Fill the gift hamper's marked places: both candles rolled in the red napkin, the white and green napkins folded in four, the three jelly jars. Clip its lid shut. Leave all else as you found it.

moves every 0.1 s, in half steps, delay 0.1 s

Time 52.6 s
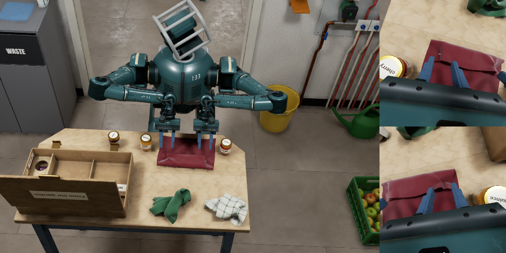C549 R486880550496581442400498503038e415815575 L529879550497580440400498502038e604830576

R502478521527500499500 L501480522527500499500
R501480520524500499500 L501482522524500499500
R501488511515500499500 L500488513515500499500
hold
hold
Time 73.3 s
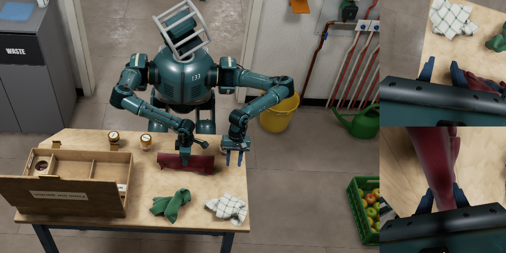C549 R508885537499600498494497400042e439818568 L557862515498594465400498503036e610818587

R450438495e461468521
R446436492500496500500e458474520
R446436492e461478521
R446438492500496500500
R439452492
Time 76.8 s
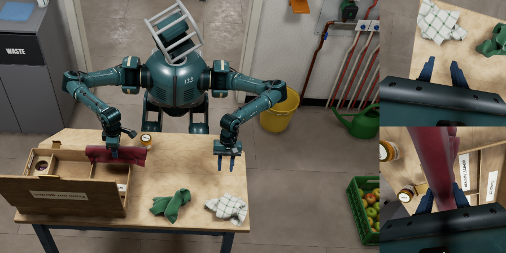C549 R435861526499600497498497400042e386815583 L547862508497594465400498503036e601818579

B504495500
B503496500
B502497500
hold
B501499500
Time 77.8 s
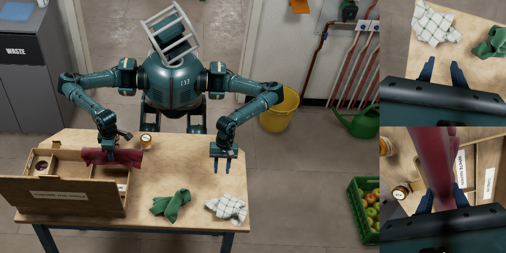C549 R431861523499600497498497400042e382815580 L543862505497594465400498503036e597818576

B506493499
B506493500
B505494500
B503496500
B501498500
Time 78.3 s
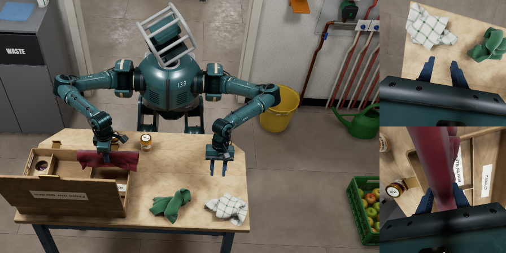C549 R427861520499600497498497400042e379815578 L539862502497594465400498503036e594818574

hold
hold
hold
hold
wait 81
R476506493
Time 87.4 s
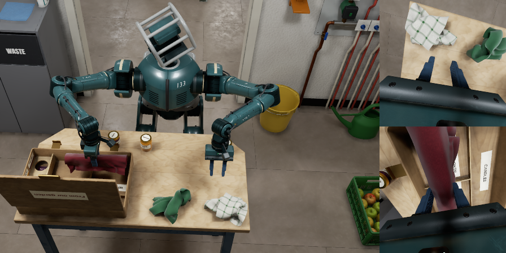C549 R414864517499600498498498400042e374819580 L539862502497594465400498503036e593818574

R457536482e492512502
R478556480e496520493
R490568476e501524486
R493564474500500500500
R498550471
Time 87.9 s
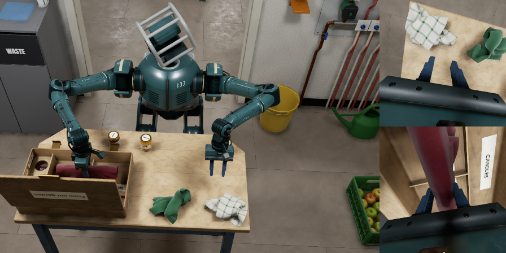C549 R405878512499600498498498400042e372824579 L539862502497594465400498503036e594818574

R501536468
R501528468
R498524471
R498514483
hold
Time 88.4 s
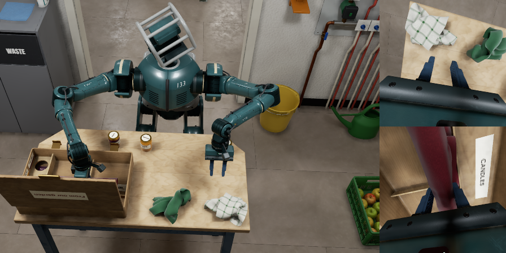C549 R405887504499600498498498400042e376829573 L539862502497594465400498503036e593818574

hold
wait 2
R500498500
R500498496
R502498490
R502498490
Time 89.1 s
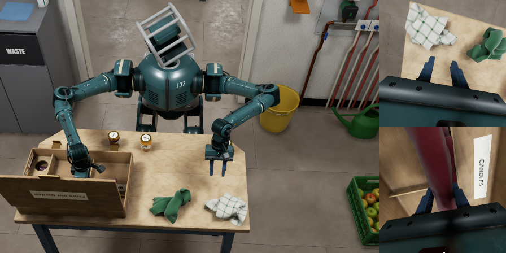C549 R405887503499600498498498400042e376829573 L539862502497594465400498503036e593818574

R502498490
R501498488498500501500
R501498488
R499498489
R499500489
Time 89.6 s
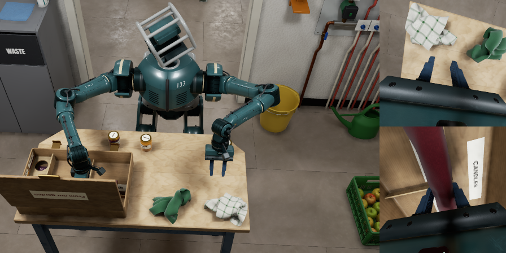C549 R405886500499600497498497400042e378829571 L539862502497594465400498503036e593818574

R499500489497500499500
R501500488
R502500490
R502500490
R499498489
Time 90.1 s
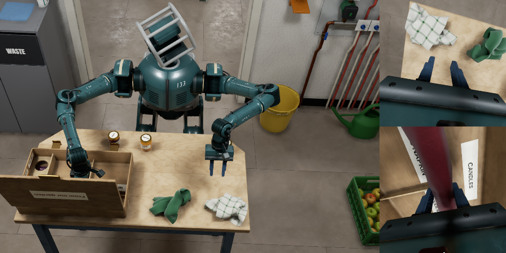C549 R405887497499600496498496400042e380830569 L539862502497594465400498503036e593818574

R499498489498500501500
R501500488
R503500489
R502500490
R501498488
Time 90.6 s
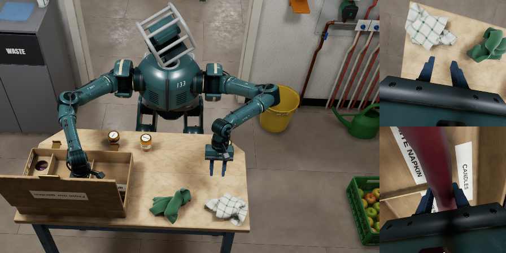C549 R405887494499600495498495400042e382830567 L539862502497594465400498503036e593818574

R501498488497500499500
R501498488e509494495
R499498489
R501496488
R501498488
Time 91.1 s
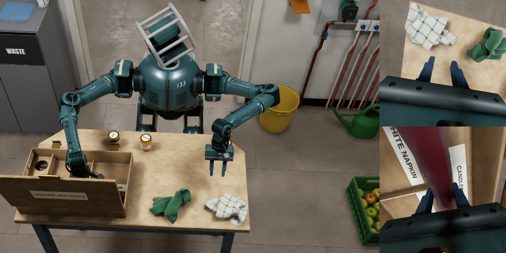C549 R405886490499600494498494400042e385830565 L539862502497594465400498503036e593818574

R501500488498500501500
R501502488496500500500
R498502488493500499500
R498504488493500499500
R500504487494500501500
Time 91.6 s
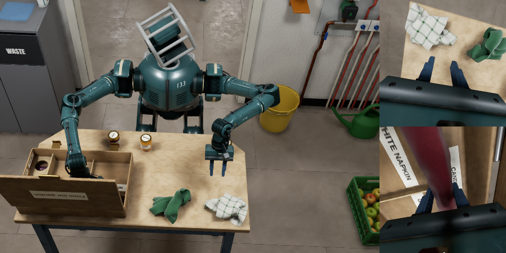C549 R405887487499599490498490401042e386831564 L539862502497594465400498503036e593818574

R500504487494500501500
R501506488494500501500
R500508491493500499500
R500508491491500500500
R500508491491500500500
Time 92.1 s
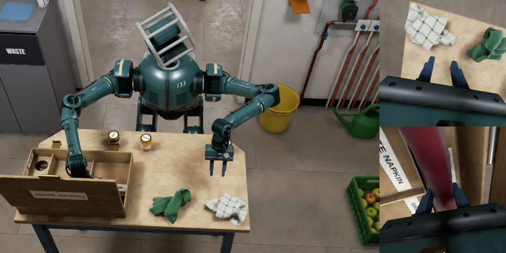C549 R405889484499599483498483401041e386832564 L539862502497594465400498503036e593818574

R502508490491500500500
R500508491493500499500
R500508491493500499500
R499506494494500501500
R499506498
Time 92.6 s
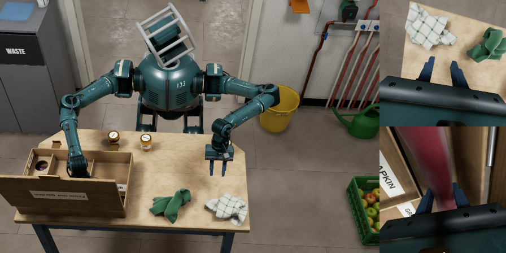C549 R405891481499597476498476403041e384833565 L539862502497594465400498503036e593818574

R502506499
R502506499
R501506497498500501500
R499508498498500501500
hold
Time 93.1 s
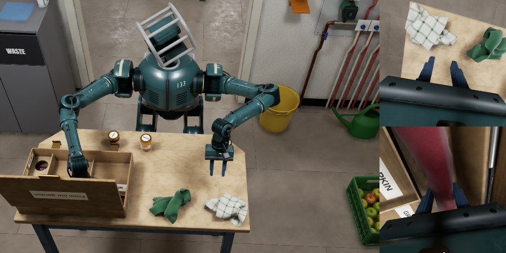C549 R405892480499597474498474403041e383834565 L539862502497594465400498503036e593818574

R500500500
hold
hold
hold
hold
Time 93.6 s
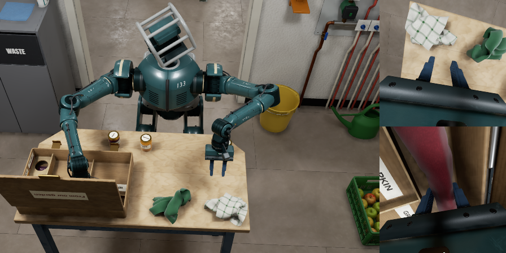C549 R405892481498597474498474403041e383834565 L539862502497594465400498503036e593818574

hold
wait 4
R500500500500500500509
R500502500500500500514
R498502501500500500503
R498500501
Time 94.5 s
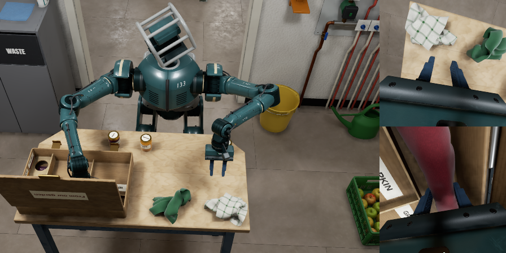C549 R405892481499597474498474403054e383834565 L539862502497594465400498503036e593818574

R500498500500500500490
R500498500500500500507
R499506503
R498508501500500500517
R499502503
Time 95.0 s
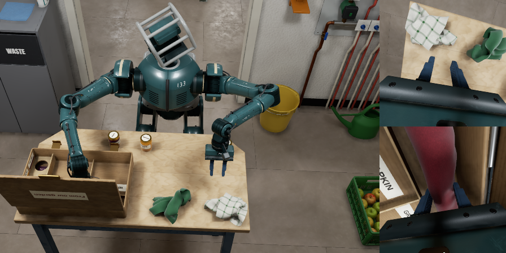C549 R405892481499597474498474403050e383834566 L539862502497594465400498503036e593818574

R499494503
R501474506
R503456510
R503446514
R500450516500502500500
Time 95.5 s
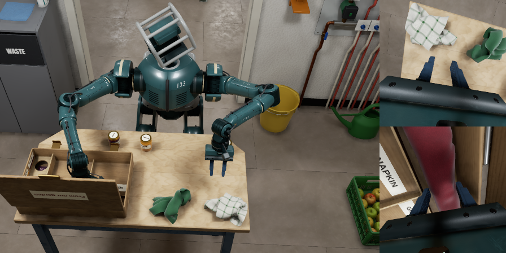C549 R405887482499597474498474404057e382832567 L539862502497594465400498503036e593818574

R501460515502514499500
R503470514504526500500
R505472513504530500500e510476502
R505472513504532498500
R506472515504532498500
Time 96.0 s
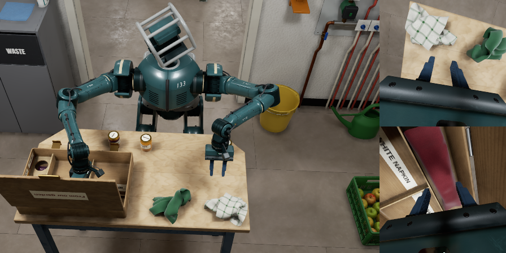C549 R406877486495597476483476405057e382826569 L539862502497594465400498503036e593818574

R506472515504532500500
R507474512504532500500
R507474512504532498500
R508474514504532498500
R506472515504532498500
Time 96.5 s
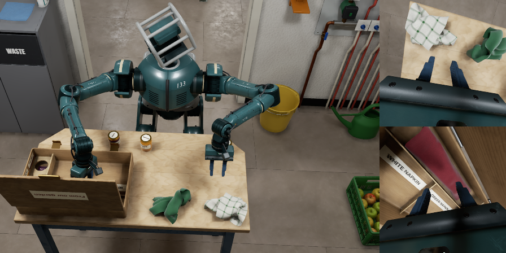C549 R408869490489598483452480415057e385821569 L539862502497594465400498503036e593818574

R508478511500530496500e506482503
R509488509498530492500
R508492507498530492500
R508492507498530492500
R510492506495530491500
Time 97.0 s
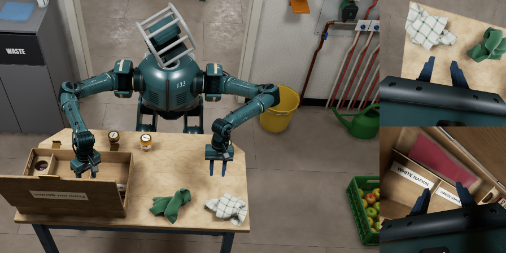C549 R410864492490598485428483433057e385818570 L539862502497594465400498503036e593818574

R508490507495532491500
R508490507495532491500
R508490507495530491500
R508490507497530490500
R507488505498530492500e498488510
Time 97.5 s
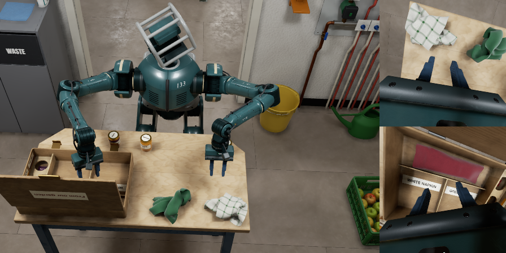C549 R412862494493598483412486455057e383818572 L539862502497594465400498503036e593818574

R508490507498530492500
R510490506495530491500
R508490507495530491500
R508490507496530493500
R508490507498530492500
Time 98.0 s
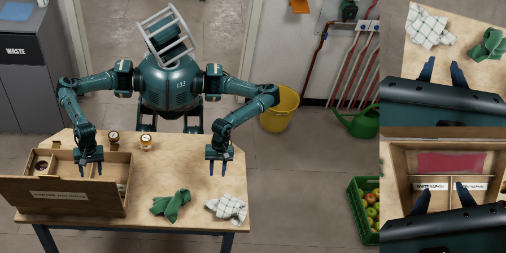C549 R414859495496598482402493483057e382816574 L539862502497594465400498503036e593818574

R507490505497528490500
R505494504497518495500
hold
hold
hold
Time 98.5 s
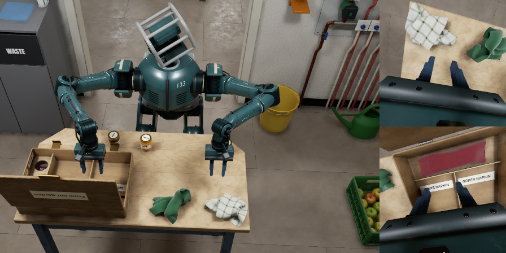C549 R415857497498598480400498503057e381815575 L539862502497594465400498503036e593818574

R510498510500494500500 L505506504500510491500
R522498520497490499500 L510512506501520481500
R527496526497488499500e491492514 L513518507502522478500
R525498525498488501500e493490513 L512520505502522478500
R527498524498488501500 L513518507501524477500
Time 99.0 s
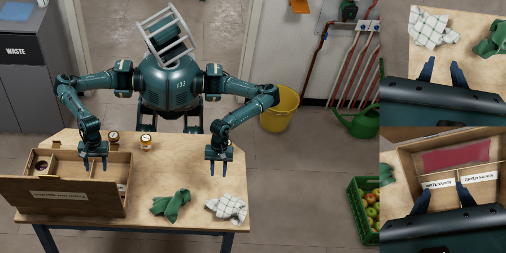C549 R419856500499598479400498496057e380814577 L541865503503594466401509514036e593818573

R527496524499488498500 L511516508501524477500
R527494524499488498500 L509514509502522478500
R527496526497488499500 L509516509502522478500
R528496528497488499500 L511518508502524478500
R527496529498490501500 L513518507502524478500
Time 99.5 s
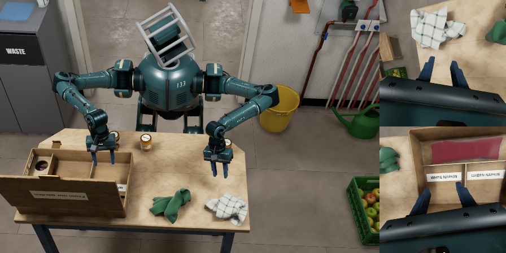C549 R427855507502597477401498485057e378813580 L544869505516592465411529536036e592818572

R527498526498490501500 L513516507502522478500
R527498524497488499503 L511516508500522479500
R524496524496488497500 L508516502494524480500e503496505
R523496522496488497491 L506518499489526483500
R523496522494488497500 L505518497487528484500
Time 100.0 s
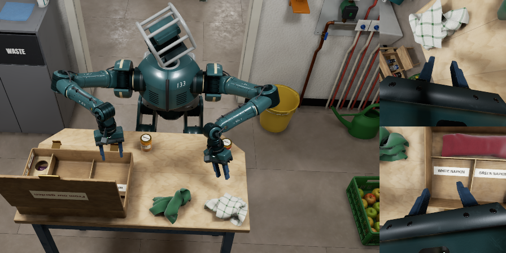C549 R435854515505596474403498474060e376813582 L547874507526587458431547555036e593818573

R524496524492488498489e492494515 L506520494487526484500
R523494522494490497500 L505520497485526485500
R520494521494490497497 L506520499485528485500
R521496523494488497500 L505518497485528485500
R522498525494488497497 L505518497486526482500
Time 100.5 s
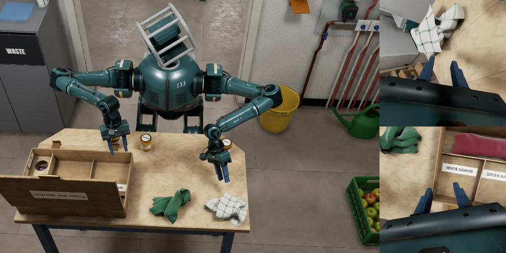C549 R440853520510594469406499465046e374812585 L548879506525578442452562562036e597821576

R523498522494488497500 L505518497487526484500
R522496520492488498497 L505516497487528484500
R523496522492488498500 L504516495485528485500e524534515
R523496522495490498500 L503516496486524487500e525540514
R514498513497494499500 L501510497491514491500e515526508
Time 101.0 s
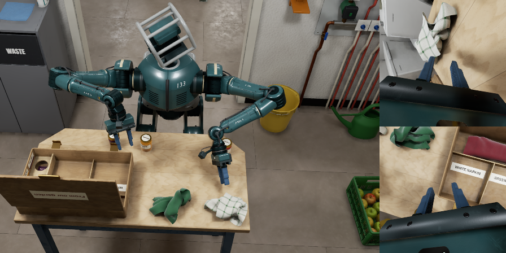C549 R447852527517591463411498454040e372813587 L550884505518564426481576562036e604829580

hold
hold
R500500500
hold
L502502490
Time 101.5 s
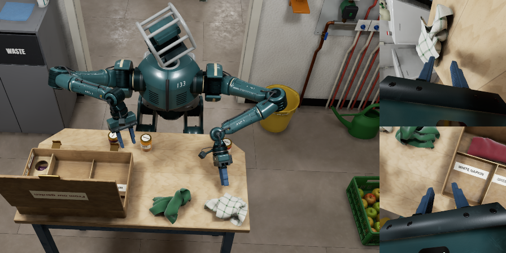C549 R448851528518591463412498452040e372813587 L550885505517562423486579560036e604830580

L500504479
L501506477502502499500
L501504477
L502502478501500502500
L503502480
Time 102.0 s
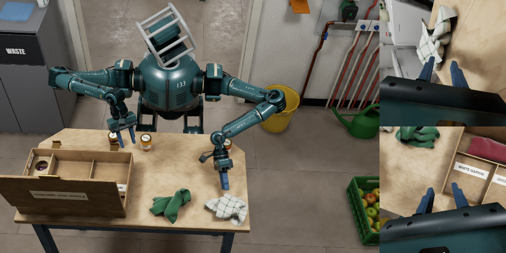C549 R448851528518591463412498452040e372813587 L550886500516562424486578561036e603830578

L504502482
L503502485
L502502483
L502502483
L503500489
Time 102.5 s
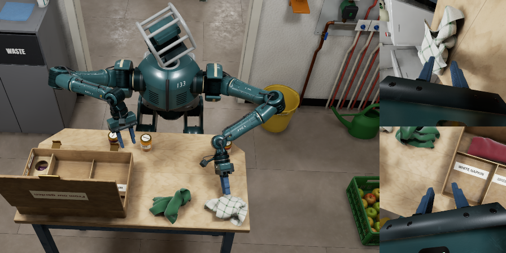C549 R448851528518591463412498452040e372813587 L551887495516563424485578561036e602831576

L501500497
hold
hold
L500500500500500500494
hold
hold
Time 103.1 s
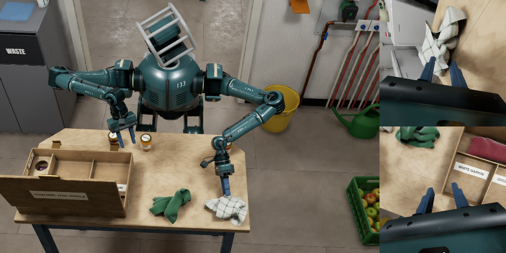C549 R448852528518591463412498452040e372813587 L551887494516563424485578561030e601831576

hold
L500500500500500500494
hold
hold
hold
L500500500500500500494
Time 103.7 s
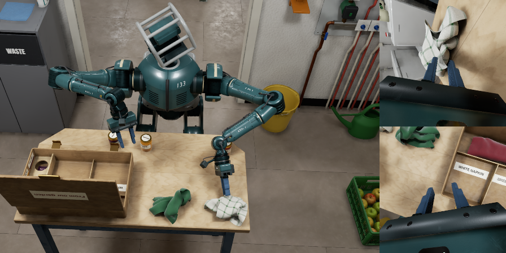C549 R448852528518591463412498452040e372813587 L551887494516563424485578561024e601831576

hold
hold
hold
L500500500500500500494
hold
hold
